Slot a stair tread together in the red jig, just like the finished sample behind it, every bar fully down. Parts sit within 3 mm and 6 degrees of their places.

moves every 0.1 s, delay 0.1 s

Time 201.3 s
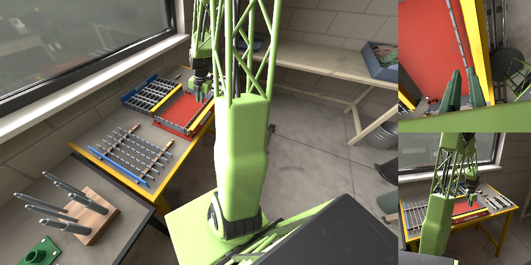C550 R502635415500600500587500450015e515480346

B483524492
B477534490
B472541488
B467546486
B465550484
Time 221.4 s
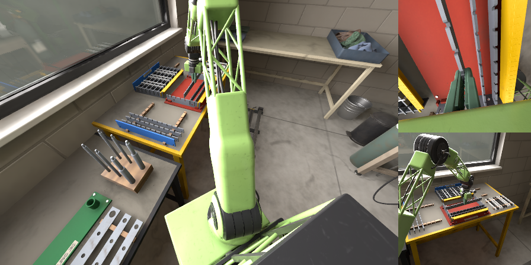C550 R495643480499600500593500463005e510508390

R503503504501502499500
hold
R499498499500500500500
hold
R500500500
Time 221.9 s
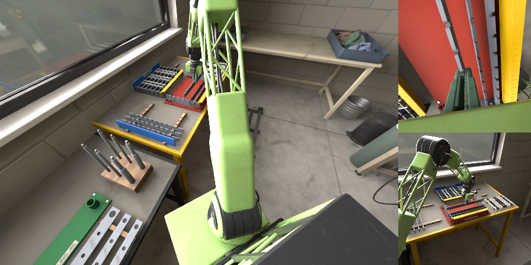C550 R495644481500600500592500462005e510509391

R501503500500501500500
R500508500
R500510500
R500510500
R500509500
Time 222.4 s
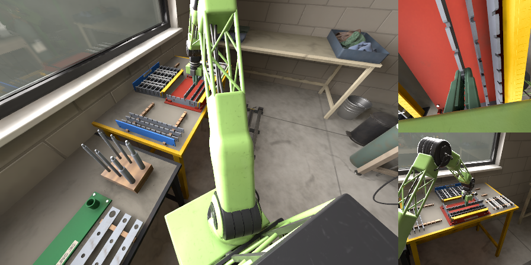C550 R495649481500600500592500461005e509511393

R500509500
R500509500
R500509500
R500509500
R500506500
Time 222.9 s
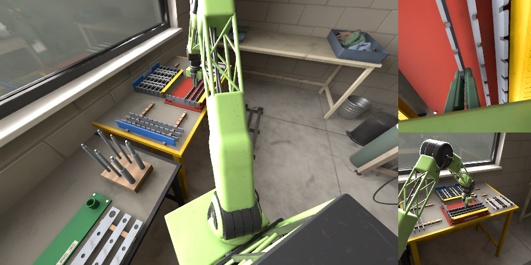C550 R495654481500600500592500461005e509514396

hold
R499501500
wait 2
R500501500500500500510
R500501500500500500509
R500500500
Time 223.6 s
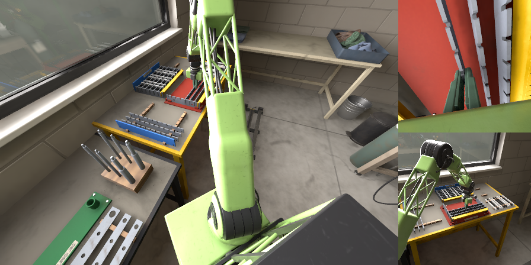C550 R495655481500600501592500462015e509514396

R500497500
R500487499
R499477498500500500504
R493471489500495500500
R485472480500489500500
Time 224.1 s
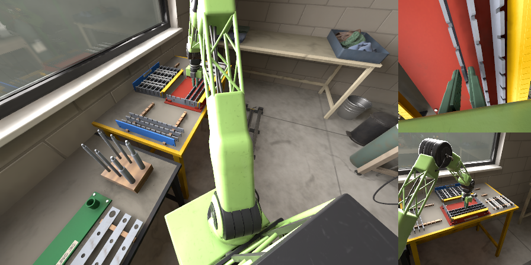C550 R495648480500600501593500462019e509509391

R480482471500485500500
R478494467499482500500
R476500465499481500500
R476501465500481500500
R476502465500481500500
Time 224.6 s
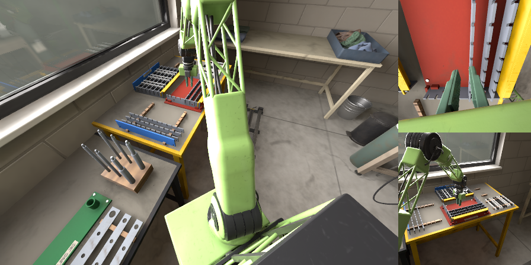C550 R481642461500600501600500497019e502500379

R476501465499481500500
R476501465499481500500
R477501465500482500500
R476501465500482500500
R476502465499481500500
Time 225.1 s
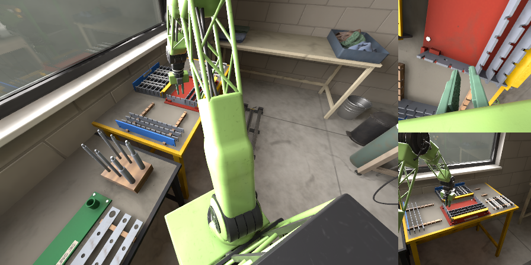C550 R468643442500600501594499533019e495494368

R476502466499481500500
R477501465500481500500
R476501465500481500500
R476501465499482500500
R477501465499482500500
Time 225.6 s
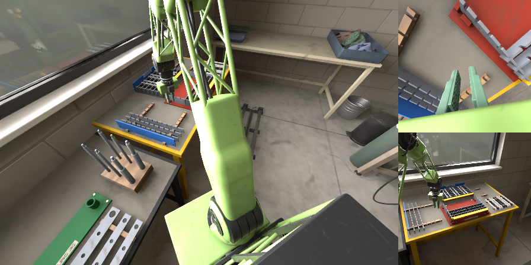C550 R454644422501600501576499565019e487490358

R477502465500481501500
R476502465500481501500
R476502466499482500500
R478503469499484500500
R482505473500486500500
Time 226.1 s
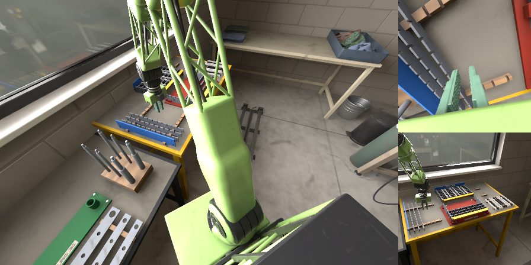C550 R442645405500600501552499586019e479488348

R487506481500489500500
R492508488499493500500
R497506495
hold
hold
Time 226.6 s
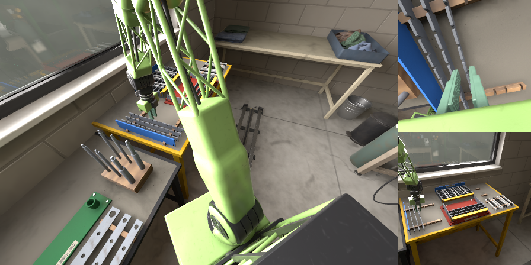C550 R437648398500600500539500592019e475488347

R500508500
R500518500
R500521501
R501519500
R501516500
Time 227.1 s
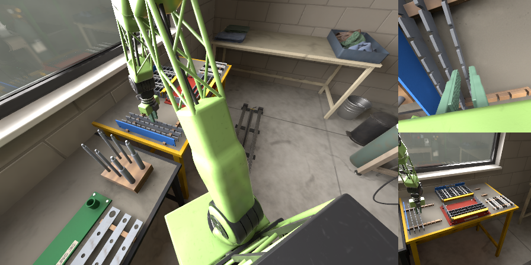C550 R437656398500600500539500592019e472492352

R500514500
R500508500
hold
hold
R500500500500499500481
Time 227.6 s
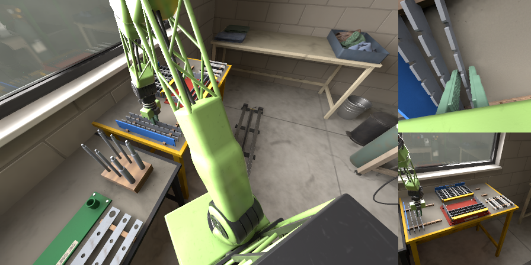C550 R437660398500600500539500592019e470494355

hold
hold
hold
hold
hold
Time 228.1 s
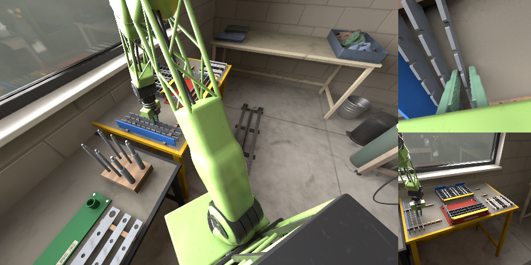C550 R437660398500600500538500592006e470494355

hold
hold
hold
hold
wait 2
R500489500
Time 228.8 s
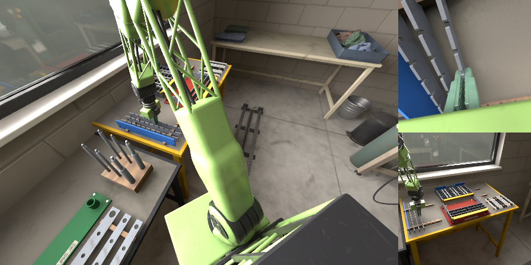C550 R437660398500600500538500592005e470494354

R500477500
R501463502501501500500
R504456507500504500500
R511465518500510500500
R517482530500515500500
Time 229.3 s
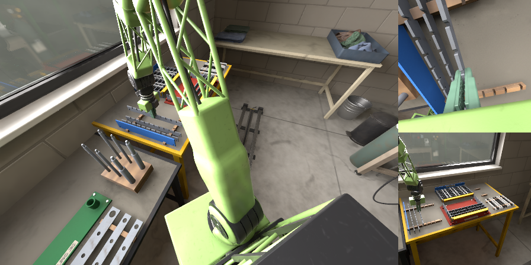C550 R439642402500600501546499589005e479486346

R519494536500518500500
R520497535500518500500
R519499535500517500500
R520500535501517500500
R520498534501518500500
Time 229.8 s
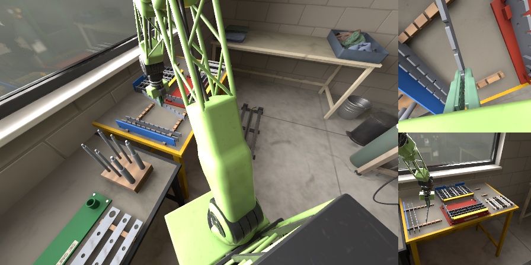C550 R450641419500600500571500571005e486489355

R520498535500518500500
R520500535500517500500
R519499534501518500500
R519498534501518500500
R520499535500517500500
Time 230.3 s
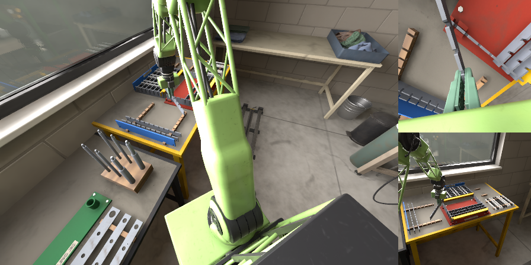C550 R461641439500600500591500541005e492494366

R520499535500517500500
R519499534501518500500
R519499534501518500500
R520499535500517500500
R520499535500517500500
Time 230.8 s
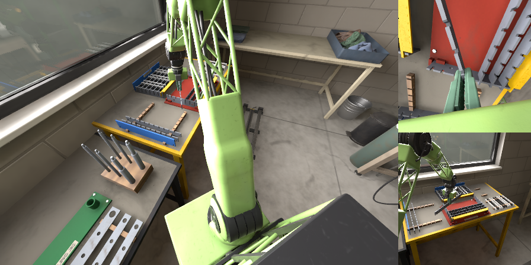C550 R472641458500600500600500508005e498500378

R519500535501517500500
R520499534501518500500
R519499534500517500500
R517501531500515500500
R515503525501513499500
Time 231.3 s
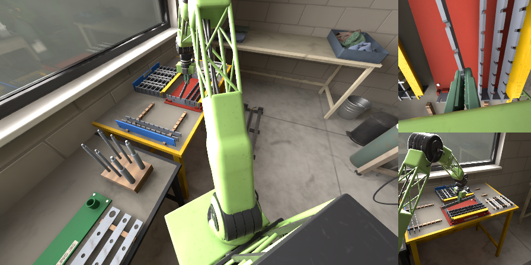C550 R484641478499600500596500471005e504508389

R511505518501509499500
R506506511500505500500
R502504505500503500500
hold
hold
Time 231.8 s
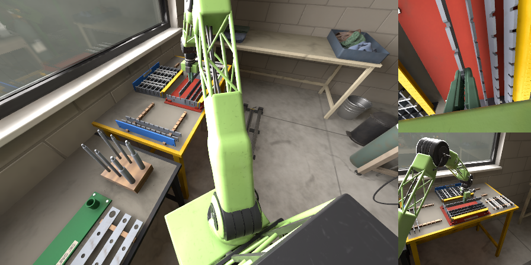C550 R487644484500600500592500461005e505511393

R500499500
R500500500
R500503500
R500507500
R500509500
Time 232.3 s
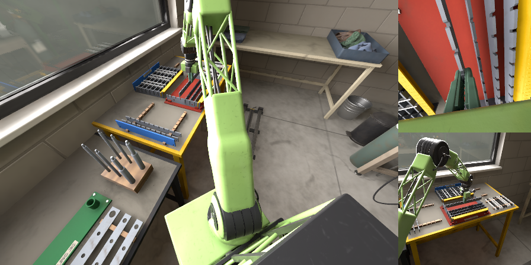C550 R487646484500600500592500461005e505512394

R501510500
R501510500
R500510500
R500510500
R500509500
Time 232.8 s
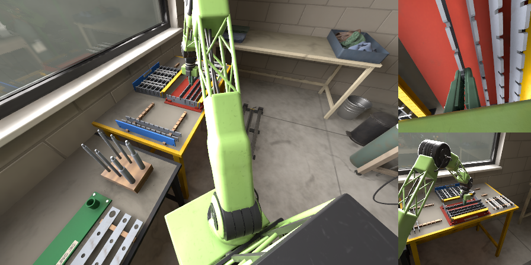C550 R488652484500600500592500462005e505515397

R500508500
R500505500
R500502500
hold
hold
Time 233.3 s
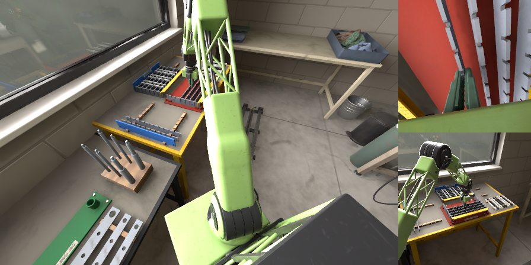C550 R488655484500600501592500461005e505516398

R500501500500500500510
R500500500500500500509
hold
R500497500
R500488500
R498478497500499500504
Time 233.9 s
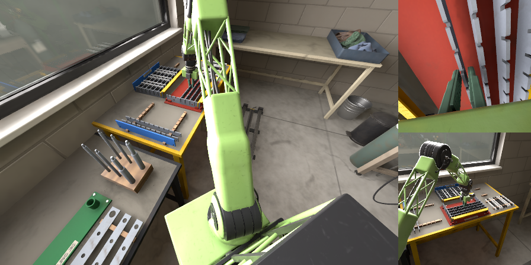C550 R488654484500600500592500461015e505515397

R492474485500493500500
R485477473500487500500
R480486465500484500500
R479496462499482500500
R479500461499481500500
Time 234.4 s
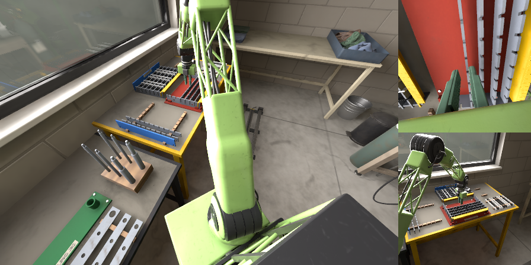C550 R480643472500600501598500481019e501505384

R479500461500482500500
R478500461500482500500
R478501461499481500500
R478500461499481500500
R479500461500482500500
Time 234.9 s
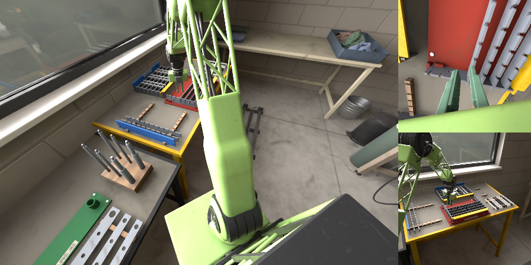C550 R468644450500600501598500518019e494497372

R479501462500482500500
R478501461499481500500
R478500461499481500500
R479500461500482500500
R479501461499482500500
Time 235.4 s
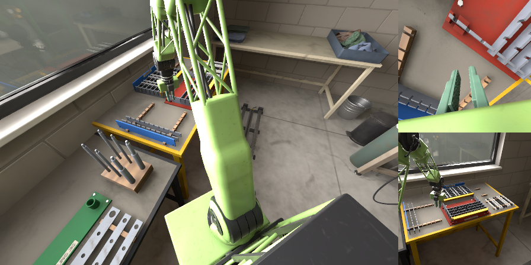C550 R456644428500600501586499551019e487491360

R478500461499482500500
R478500461500482500500
R479501461500481500500
R479501462499481500500
R479500462499482500500
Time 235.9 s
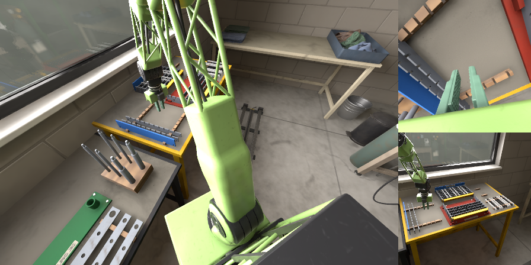C550 R443644407500600501562499578019e480487348

R480502465499484501500
R483505470499486501500
R489507479500490500500
R493508487500494500500
R497505495
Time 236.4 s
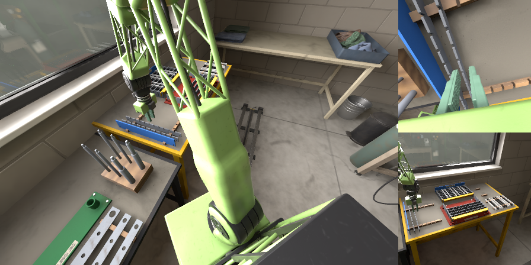C550 R434647390500600501539499592019e474486342

R499501499
hold
R500500500
R500502500
R500509500
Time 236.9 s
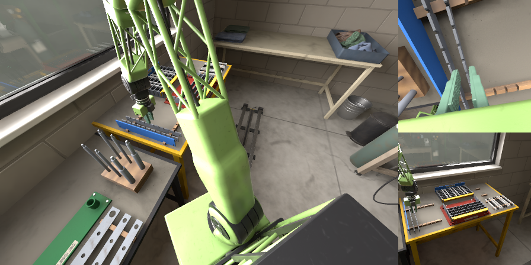C550 R434648390500600500539500592019e474487342

R500517501
R501521501500499500500
R501519500
R500517500
R500514500
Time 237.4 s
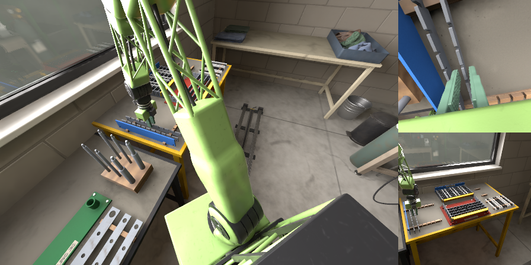C550 R434658390500600500538500593019e468492349

R500508500
hold
hold
R500499500500500500481
hold
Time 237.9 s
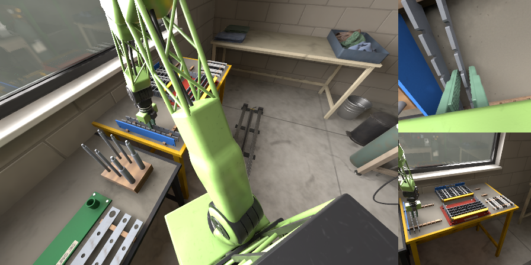C550 R434660390500600500538500592018e467493350

R500500500
hold
hold
hold
hold
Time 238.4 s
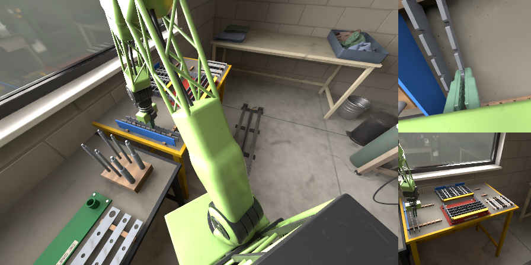C550 R434660390500600500538500592005e467493350

hold
R500490500
R500477500
R502462502500501500500
R503456508500504500500
R510466521500510500500
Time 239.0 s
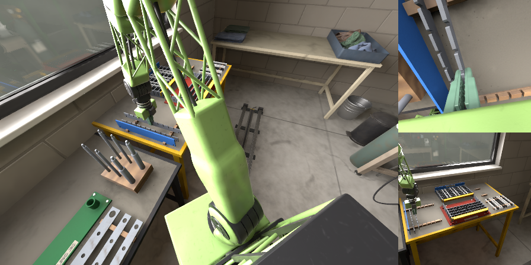C550 R435645392500600500541500591005e475486342

R515482534500515500500
R517493540500517500500
R518497539500518500500
R518499539501518500500
R517499539501517500500
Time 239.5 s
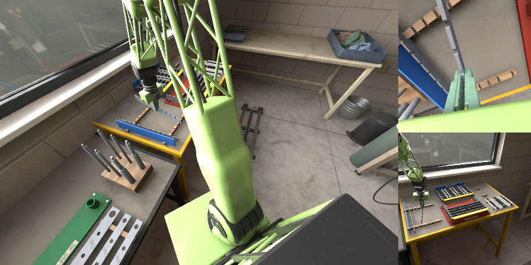C550 R443641410500600500566500575005e483487350

R517499538500517500500
R518499539500518500500
R518499540501518500500
R518499539501518500500
R518499539501517500500
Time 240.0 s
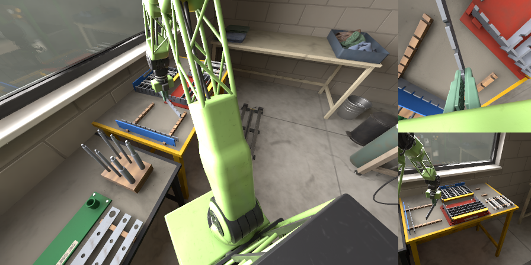C550 R454641432500600500588500548005e488493363

R518499538500517500500
R517499538500518500500
R517499539501518500500
R518499539501517500500
R518499539500517500500
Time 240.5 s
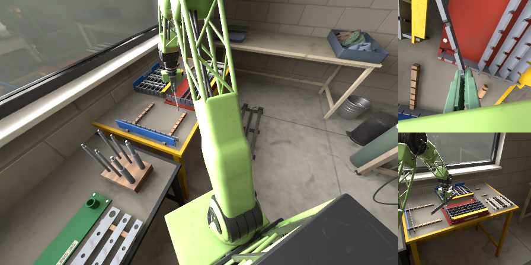C550 R465641455500600500599500512005e494499375

R518499539500518500500
R517500539501518500500
R518499539501517500500
R517499538500517500500
R516501534500515500500
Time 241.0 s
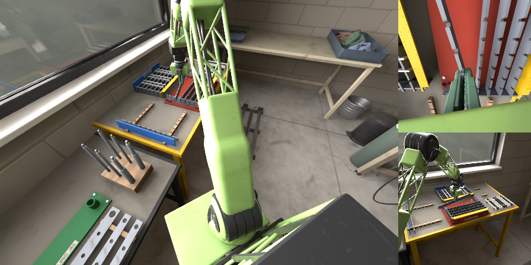C550 R474641475500600500598500480005e499508388

R513503529501513499500
R509505521501509499500
R505506513501505500500
R503504505
R501501501500501500500
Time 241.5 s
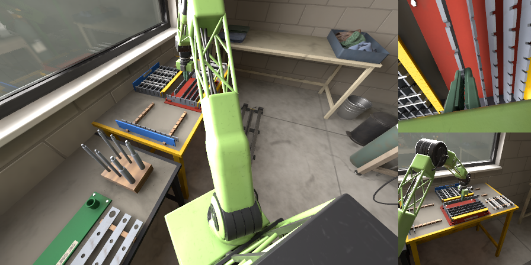C550 R480644487500600500592500462005e501514395

hold
hold
R500503500
R500507500
R500510499
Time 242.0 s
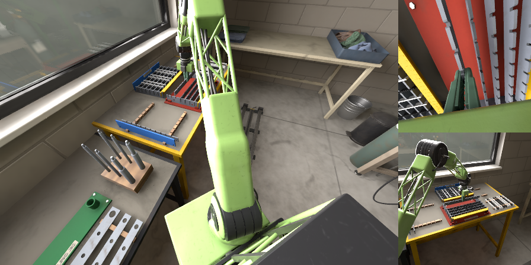C550 R480645487500600500592500461005e501515396

R500509499
R500509500
R500510500
R500510500
R500509500
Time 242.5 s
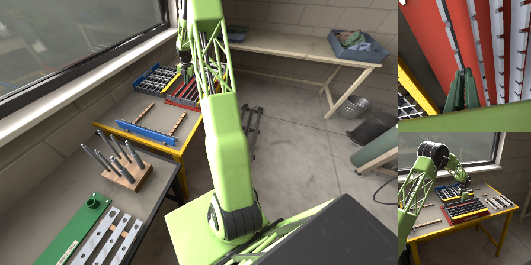C550 R480652487500600500592500461005e500517398

R499509500
R499505500
R500501500
R500500500
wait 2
R499501500500500500510
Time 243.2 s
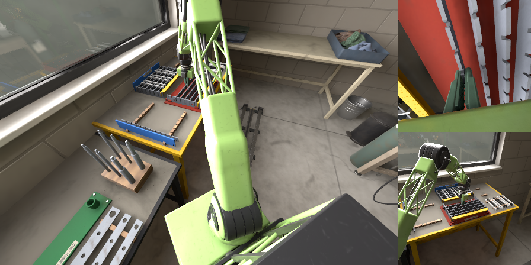C550 R480655487500600500592500461005e500519399

R499500500500500500509
R500499500
R500496500
R500488500
R499479497500499500504
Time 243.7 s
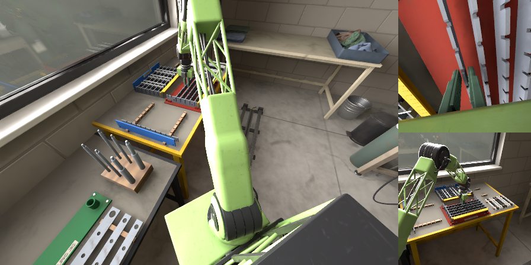C550 R480652487500600500592500461015e500518398

R493475484500493500500
R486478470500487500500
R482486461500484500500
R482495458500482500500
R480500457499481500500
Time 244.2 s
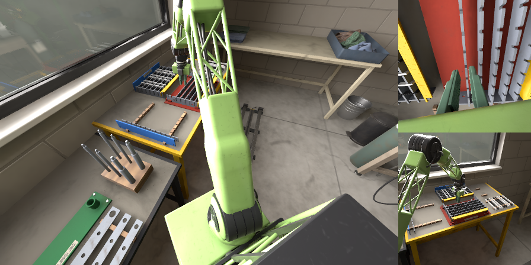C550 R471643469500600501599500489019e497506385

R480500456499481500500
R480500456500482500500
R481500457500482500500
R481500457499481500500
R480501456499481500500
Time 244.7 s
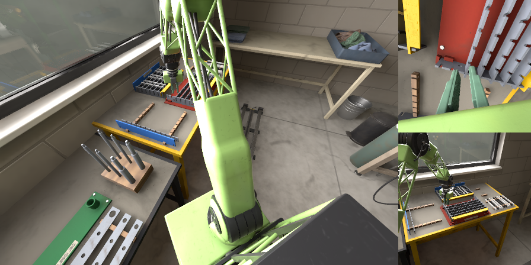C550 R461643447500600501598500521019e491497371

R480501456500482500500
R481500457499482500500
R481500457499482500500
R480500457500482500500
R480501456500481500500
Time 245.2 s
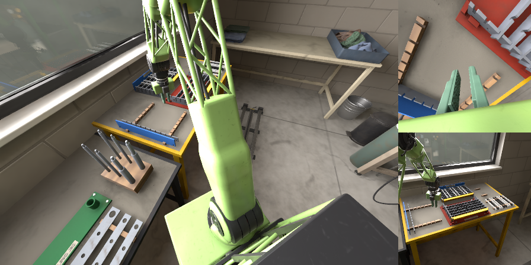C550 R448644420500600501582499557019e484491358

R480501457499481500500
R481500457499482500500
R480501457499482500500
R480501456499482500500
R481501457500482500500
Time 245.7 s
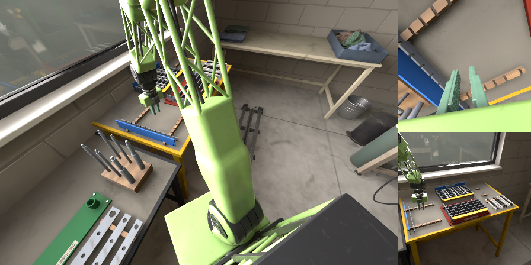C550 R438644398500600500560500580019e478486345

R483502462500483500500
R485504467499486500500
R489507477499490500500
R494507486500494500500
R498505494
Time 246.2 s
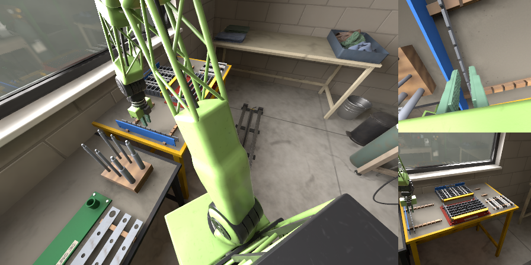C550 R431647383501600501539499592019e472485338

R499502498
R500500500499500501500
hold
R500500501500500500500
hold
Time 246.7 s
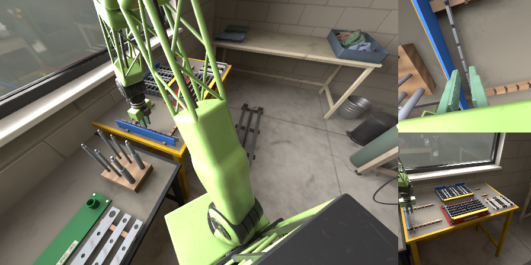C550 R431647382500600500539500592019e472486338

hold
R500509500
R500518500
R500521500
R501519499
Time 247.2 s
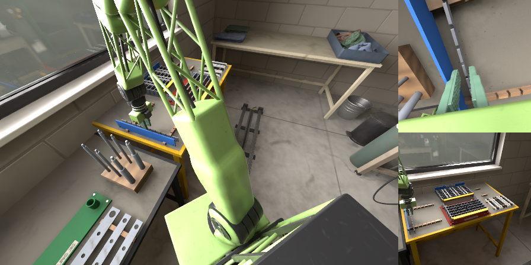C550 R431654383500600500539500592019e468489342

R500517500
R500514500
R500508500
hold
hold
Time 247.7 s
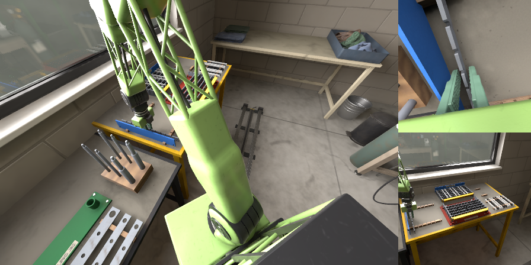C550 R431660382500600500539500592019e465492346

R500500500500499500481
hold
R500500500500500500500
hold
hold
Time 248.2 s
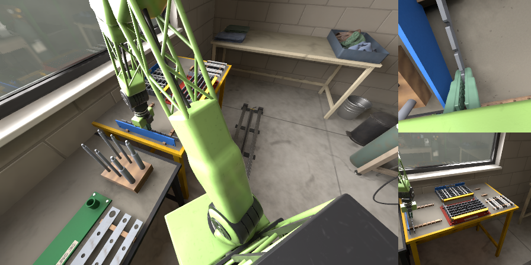C550 R431660382500600500538500592005e465492346

hold
hold
hold
R500489500
R500476500
R502462503500501500500
